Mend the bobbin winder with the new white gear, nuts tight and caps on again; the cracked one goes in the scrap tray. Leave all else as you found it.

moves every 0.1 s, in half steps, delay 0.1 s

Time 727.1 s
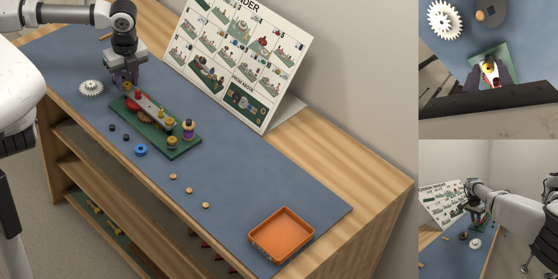C546 R461792577500600500590500544035e371736568

R500500500500608500500
R500500500500606500500
R500500500500604500500
R500500500500600500500
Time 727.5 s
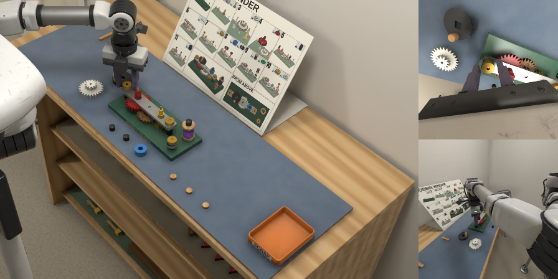C546 R461792577500600500594500467035e371739568

R502500501502590501500
R500500503502580501500
R500498500500566500500
R498498499500552500500
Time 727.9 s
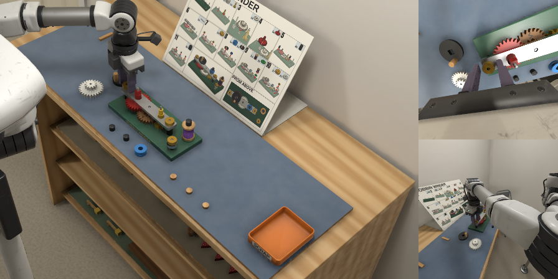C546 R461792577500600500553500415035e371740569

R498500499500530500500
hold
hold
R500500500500498500465
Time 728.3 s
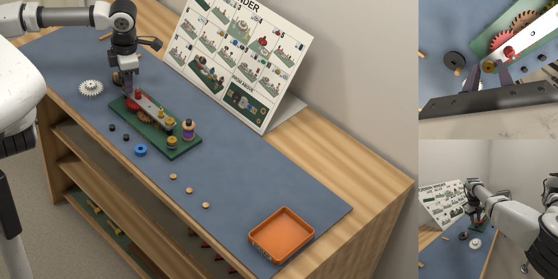C546 R461792577500600500531500405035e371741569

hold
R500500500500500500500
hold
hold
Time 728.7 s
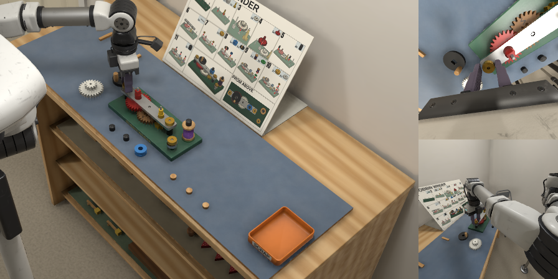C546 R461792577500600500531500405023e371741569

hold
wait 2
R500500500500486500500
R499500502500472500500
R499500502500460500500
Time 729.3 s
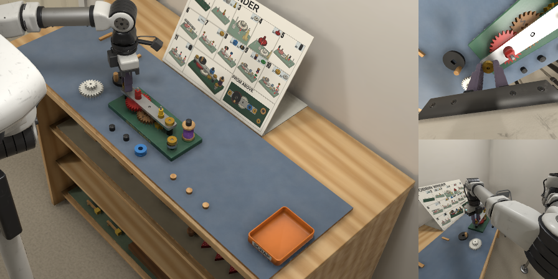C546 R461792577500600500535500406022e371741569

R500500500500452500500e500500500
R500500500500440500500
R500500500500432500500
R499500502500424500500
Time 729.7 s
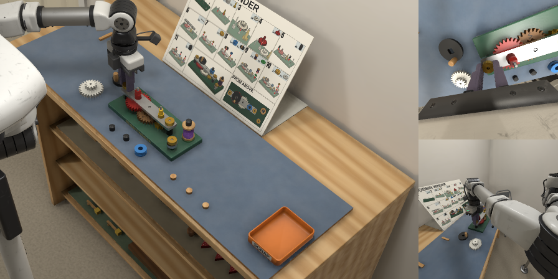C546 R461792577500600500565500424022e371740569

R499498502500416500500
R500498500500410500500
R500498500500406500500e500494500
R500498500500406500500
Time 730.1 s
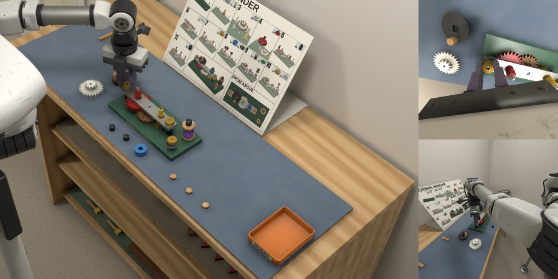C546 R461792577500600500597500475022e371738568

R500498500500406500500
R500498500500406500500
R500498500500406500500
R500496500500406500500
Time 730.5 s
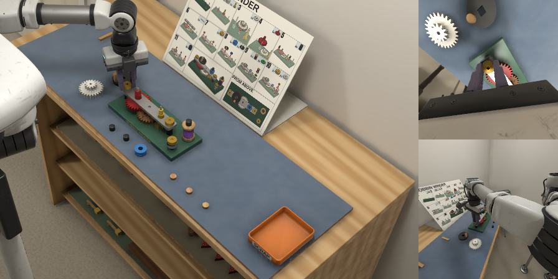C546 R461792577500600500591500542022e371736568

R500496500500406500500
R500496500500406500500
R500498500500406500500e498492499
R500498500500406500500
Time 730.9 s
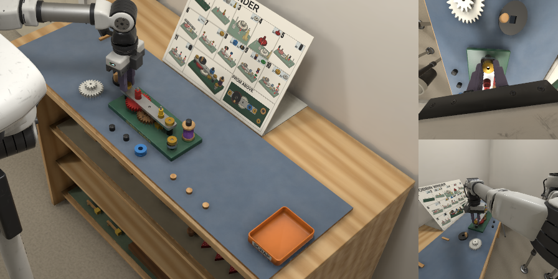C546 R461791577500600500543500591022e371733568

R500498500500406500500
R500500500500406500500
R499500502500406500500
R499500502500406500500
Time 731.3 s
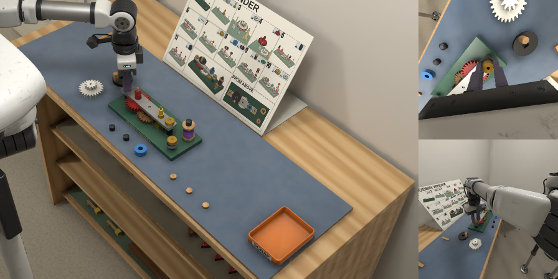C546 R461791577500600500475500597022e371730567

R500498500500406500500
R500498500500406500500
R500498500500406500500
R500498500500406500500e500486497
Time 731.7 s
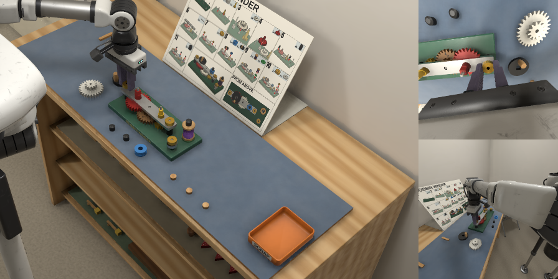C546 R461791577500600500419500558022e371726567

R500498500500406500500
R500500500500406500500
R500500500500406500500
R500500497500408500500
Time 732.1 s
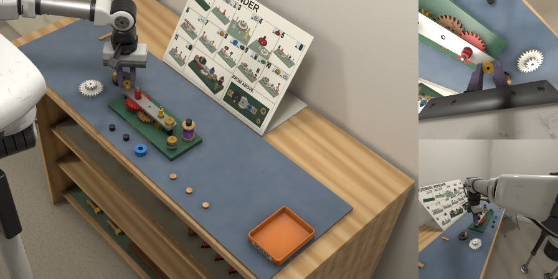C546 R461791577500600500400500493022e372722566

R500500497500410500500
R500498500500416500500
R500498500500422500500
R499500502500432500500e504488498
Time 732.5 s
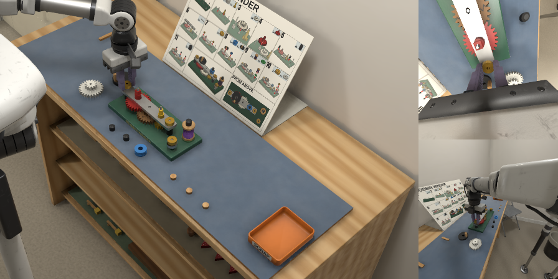C546 R461791577500600500426500433022e372717565

R502500501500442500500
R502500501500452500500
R500500500500460500500
R500500500500476500500
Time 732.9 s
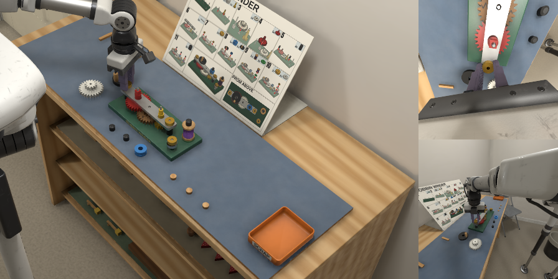C546 R461791577500600500462500408022e373714564

hold
hold
hold
R500496500
R498494499
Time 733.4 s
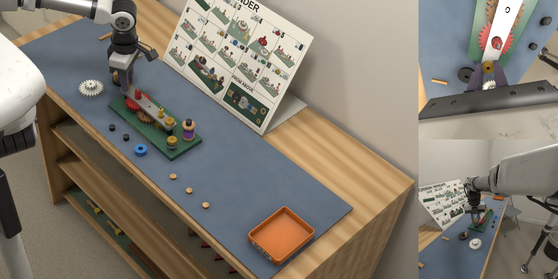C546 R461791577500600500472500404022e374713564

R497490500
R498488499
R500484500
R501482498
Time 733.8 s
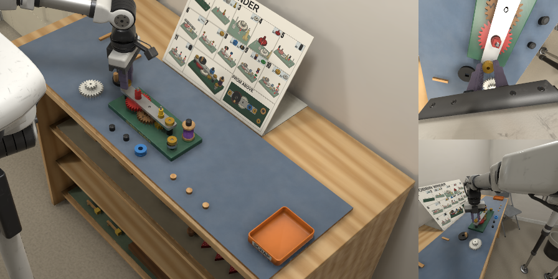C546 R461789577500600500471500404022e373713563

R500478500
R500478500
R500486500
hold
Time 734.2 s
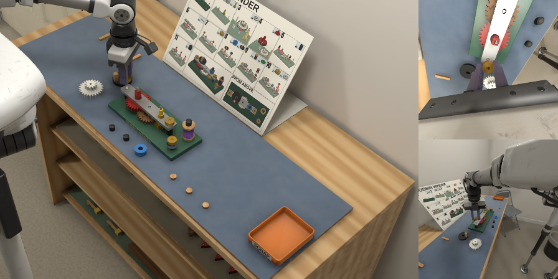C546 R461785577500600500471500404022e373711562

hold
R489500488500522500500
R476500478500544500500
R469498475500560500500
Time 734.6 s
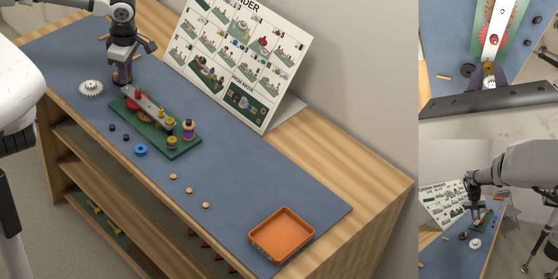C546 R460784576500600500466500406022e372711562

R469498475499570502500e465524489
R469498475499574502500
R471498476500574500500
R472500477500574500500
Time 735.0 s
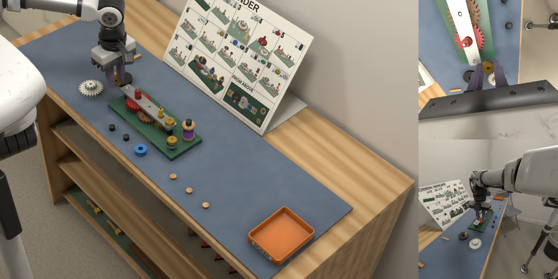C546 R454784570500600500426500433022e365715559

R474504479500574500500
R476510478499574502500
R478512480500576500500
R480518481500576500500
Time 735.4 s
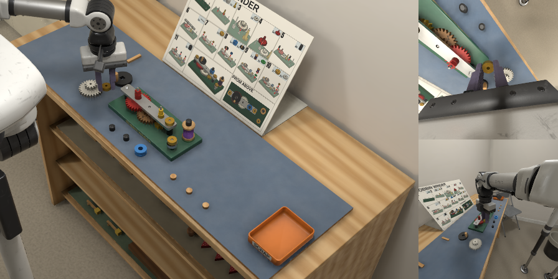C546 R448785565500600500402500482022e358719557

R483522483500574500500
R486530489499574502500e486540501
R488536493499574502500
R491540495500572500500
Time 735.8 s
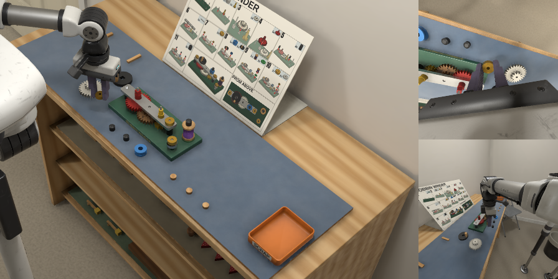C546 R444789562500600500407500537022e354727556

R495542496500564500500
R500540497500540500500
R501538498
R498534499
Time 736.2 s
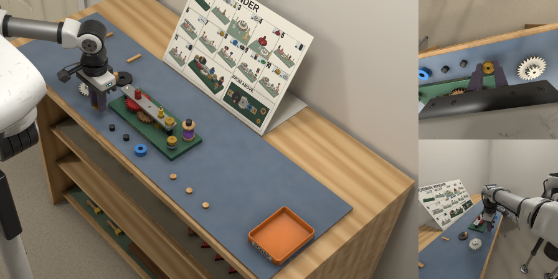C546 R443798561499600500431500573022e353734557

R498528499
R500522500
R500516500
R500508500
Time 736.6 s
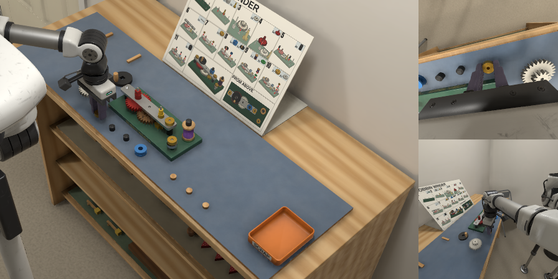C546 R443804561500600500432500573022e353737558

hold
hold
R500500500500500500514
hold
hold
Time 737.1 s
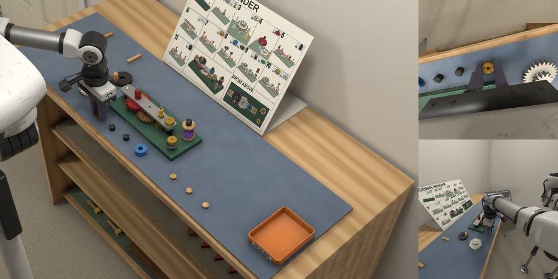C546 R443805561500600500432500573022e353737558

hold
hold
hold
R502488501
R502472501500504500500
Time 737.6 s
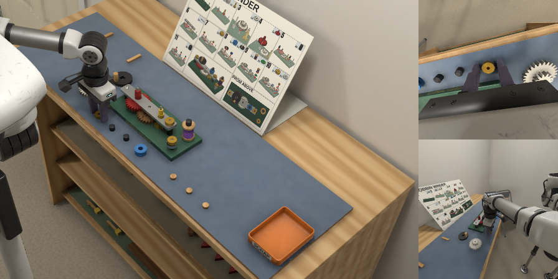C546 R443805561500600500432500573036e353737558

R502458501500522500500
R499450502500542500500
R500446500500562500500
R501446498500576500500
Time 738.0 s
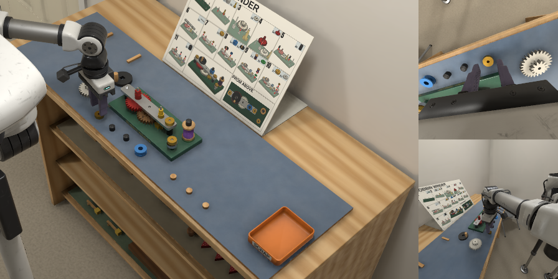C546 R443797561500600500444500583036e353733557

R504450498500584500500e503500503
R507456498500584500500
R514462496499584502500
R520466491499584502500
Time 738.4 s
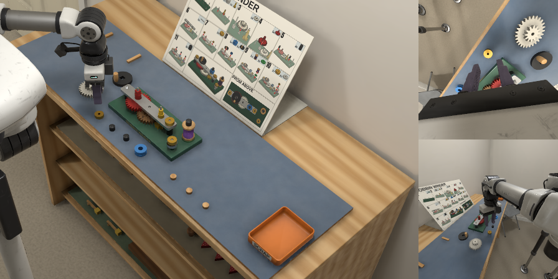C546 R444787561500600501499499600036e354732557

R529472490500584500500
R533480488500584500500
R536488488500586500500
R534494487500586500500
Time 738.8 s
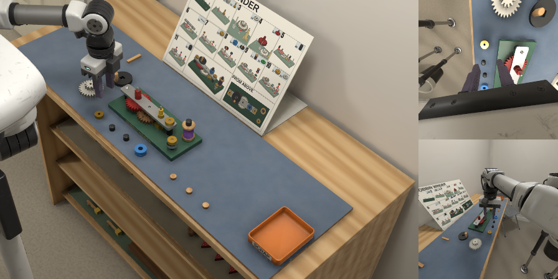C546 R449780559500600500558500582036e360733562

R534496487500584500500
R534498487500584500500e539496519
R536500488500584500500e537480515
R536502488500584500500
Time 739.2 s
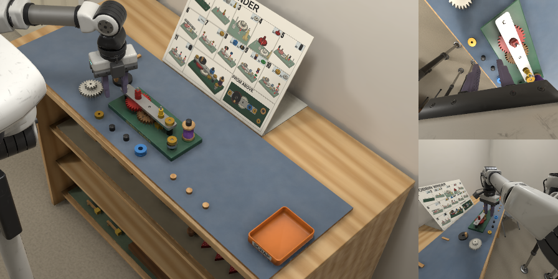C546 R457779556500600500595500532036e368734567

R534502487500584500500
R536502488500584500503
R537500486500584500500
R540500486500584500500e543492514
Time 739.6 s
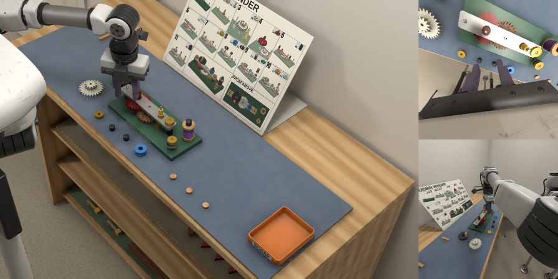C546 R465780554500600500596500470036e377735570

R540500486500584500500e539474509
R540498486500584500496
R541498484500584500500
R544498484500584500500
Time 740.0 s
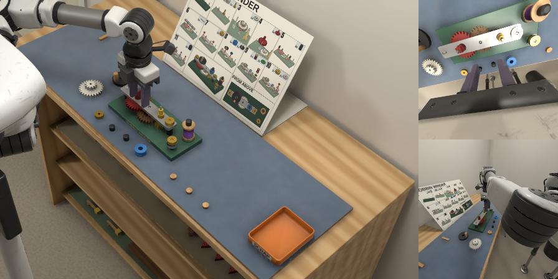C546 R473780551500600500560500420039e386733573

R547500484500584500500
R549500484500580500500
R547502484500564500500
R541504484500546500500
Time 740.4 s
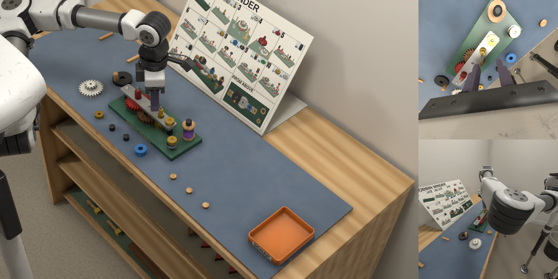C546 R483779547500600500504500400035e399736576

R536510488501526498500
R528518491
R514522496
R504520498
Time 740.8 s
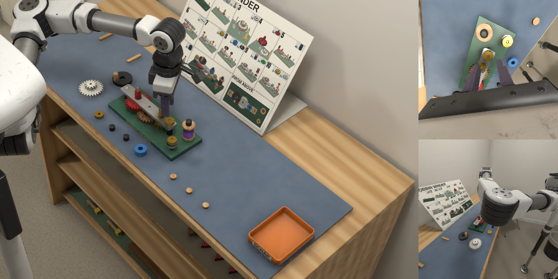C546 R491781545500600500481500402035e407737576

R501512498
hold
hold
R498500499
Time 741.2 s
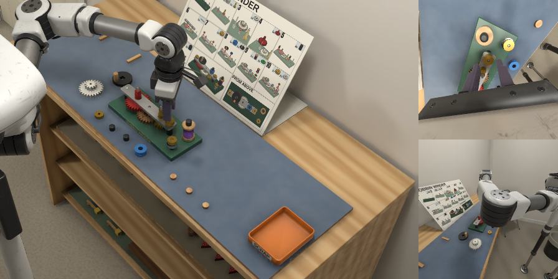C546 R491784544500600500481500402035e408739576

R500502500
R500506500
R503512500
R503518500
